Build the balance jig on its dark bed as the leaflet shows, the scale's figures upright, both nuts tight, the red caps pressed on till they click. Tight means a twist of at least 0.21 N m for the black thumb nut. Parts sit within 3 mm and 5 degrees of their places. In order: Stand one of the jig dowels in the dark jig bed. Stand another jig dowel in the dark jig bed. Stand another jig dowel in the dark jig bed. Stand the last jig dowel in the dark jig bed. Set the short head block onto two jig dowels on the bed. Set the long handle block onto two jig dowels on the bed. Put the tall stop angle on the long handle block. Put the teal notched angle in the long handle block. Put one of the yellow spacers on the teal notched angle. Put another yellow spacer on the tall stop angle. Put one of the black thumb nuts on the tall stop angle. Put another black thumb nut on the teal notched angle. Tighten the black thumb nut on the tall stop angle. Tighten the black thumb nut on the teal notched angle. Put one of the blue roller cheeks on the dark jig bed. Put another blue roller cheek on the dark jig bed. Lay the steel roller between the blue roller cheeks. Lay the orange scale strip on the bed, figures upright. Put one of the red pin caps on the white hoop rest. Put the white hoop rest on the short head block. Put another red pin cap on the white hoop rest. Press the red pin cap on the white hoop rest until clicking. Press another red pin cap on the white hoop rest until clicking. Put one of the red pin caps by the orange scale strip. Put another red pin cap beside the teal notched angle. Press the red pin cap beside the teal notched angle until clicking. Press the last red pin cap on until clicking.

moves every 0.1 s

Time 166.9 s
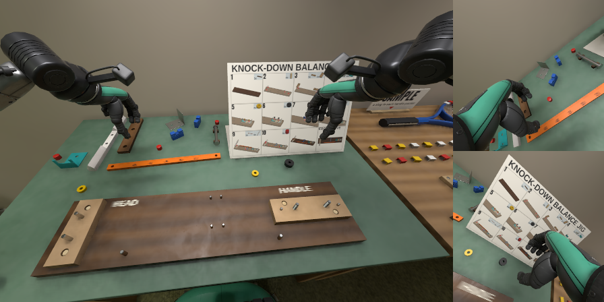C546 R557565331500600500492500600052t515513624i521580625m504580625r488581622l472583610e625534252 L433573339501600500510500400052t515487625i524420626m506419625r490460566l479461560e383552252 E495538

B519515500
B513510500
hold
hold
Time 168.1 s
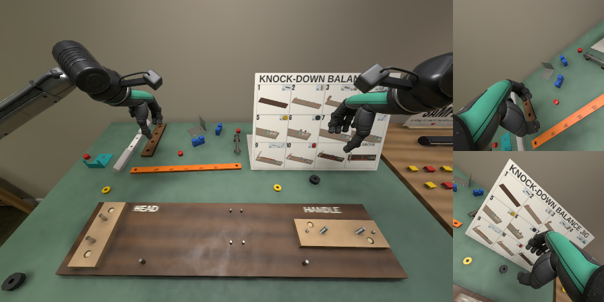C544 R567565324500600500502500600052t515513624i521580625m504580625r488581622l472583610e626535240 L445573345501600500499500400052t515487625i524420626m506419625r490460566l479461560e384553266 E501536

E545488
hold
hold
hold
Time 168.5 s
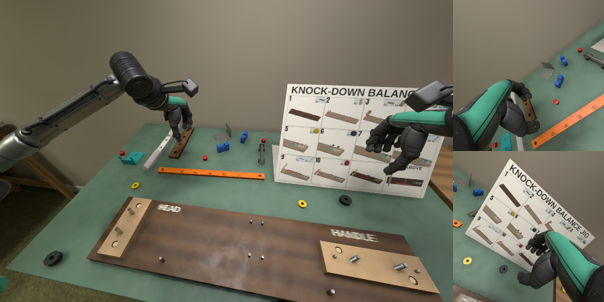C542 R581566312500600500518500598052t515513624i521580625m504580625r488581622l472583610e626536220 L464574352501600500484500401052t515487625i524420626m506419625r490460566l479461560e392553282 E510534

hold
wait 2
L505500504501503501500t500499500
L510501510502507502500t500498500i500502500m500502500
L514502514502511503500t500495500r500500499l500500499
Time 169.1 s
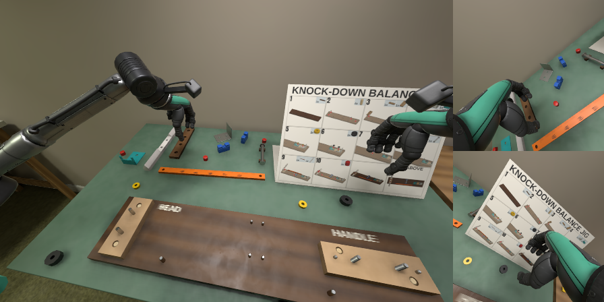C542 R581566312500600500518500598052t515513624i521580625m504580625r488581622l472583610e626536220 L465574353500600501481501402052t515486625i524420626m506419625r490460566l479461560e394554284 E510534

L517503517502513504500t500498500i500502500m500502500r500500499l499500500
L519503519503514505500t500497500i500502500m500502500
L521502521504514504500t501491498i500505499m500505499r500500498l500499498
L521502521504515504500t500499500i500501500m500501500r500500501l501500500
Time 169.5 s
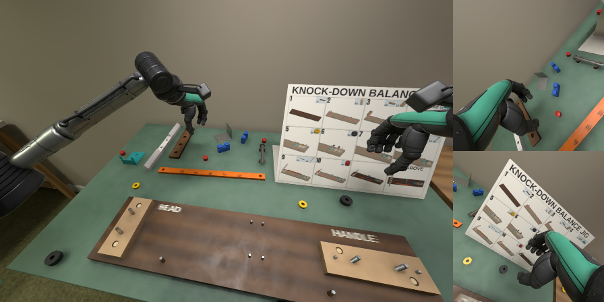C542 R581566312500600500518500598052t515513624i521580625m504580625r488581622l472583610e626536220 L473576362493600505460502408043t515481624i524423625m506423625r490460565l478461559e401555290 E510534

L520503521504515504500t500494499i500504499m500503499r500500499l501500499
L520503520504515505500t499502501i500501501m500501501r500500502l500500501
L521503520504515505500t500497500i500502500m500502500r500500501
L521502520504515504500t500501500
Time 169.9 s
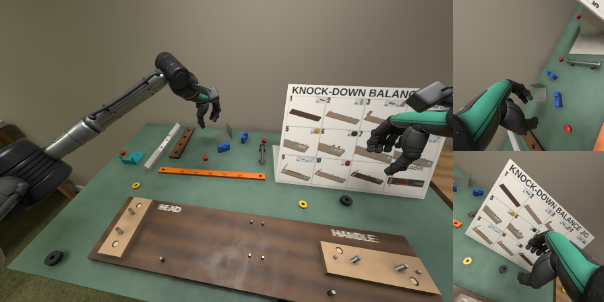C542 R581566312500600500518500598052t515513624i521580625m504580625r488581622l472583610e626536220 L482577371488599512440503420038t515479624i524426626m506425625r490460566l479461559e410556296 E510534

L520503520504515504500t500497500i500502500m500502500
L519503520504515504500t500492498i500505499m500504499r500500498l500500498
L519503520504515504500t500498500i500503500m500504500r499500500l501500500
L519504521504515504500t500497500m500502500r500500499
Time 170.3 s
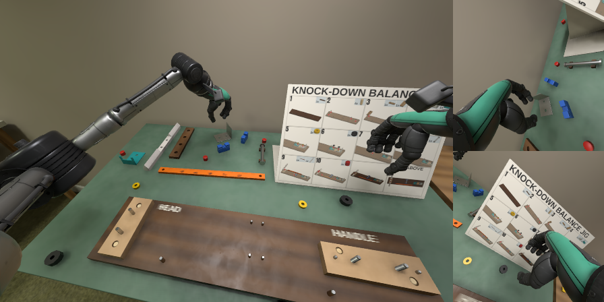C542 R581566312500600500518500598052t515513624i521580625m504580625r488581622l472583610e626536220 L489578379486597519426502433030t515474624i524429625m506428625r490460565l479461559e419555301 E510534

L518506522504515504500t500502501r500500501l500500501
L516512523504515503500t500499500i500501500m500501500
L514516524504514503500t501493498i500505499m500504499r500500498l500500498
L511521521504512502500t500501500i500501500m500501500r500500501l500500501
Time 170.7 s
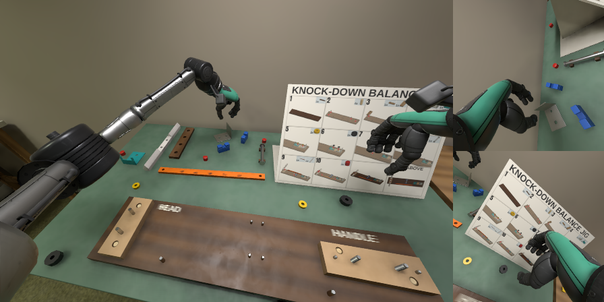C542 R581566312500600500518500598052t515513624i521580625m504580625r488581622l472583610e626536220 L497583391485595528412500453027t515473624i524431625m506430625r490460566l479461559e431554304 E510534

L508522516503509501500t500494499i500503499m500503499r500500499l501500500
L503522509502505500500t499503502i500500501m500500501r500500501l500500501
L501518503t500498500i500501500m500501500
L499510500t501491498i499505499m500505499r500499498l500500498
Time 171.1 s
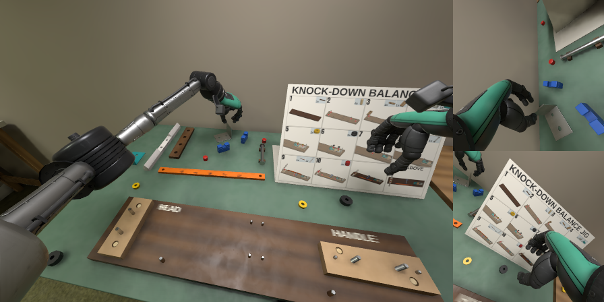C542 R581566312500600500518500598052t515513624i521580625m504580625r488581622l472583610e626536220 L499592395487594531408500461024t515472624i524433625m506432625r490460566l479461559e436556304 E510534

Lt500502500i500500501m500501500r500500501l500500501
Li500499501r500500501l500500501
hold
L500501500
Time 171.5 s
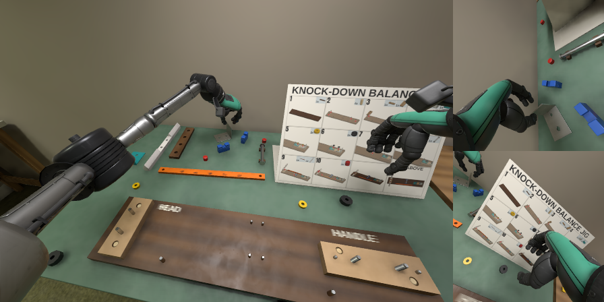C542 R581566312500600500518500598052t515513624i521580625m504580625r488581622l472583610e626536220 L499593395487594532408500461024t515472624i523433626m506433625r490460566l478461560e436556304 E510534

L500504500
L499507499
L499510499
L499512500i500501499
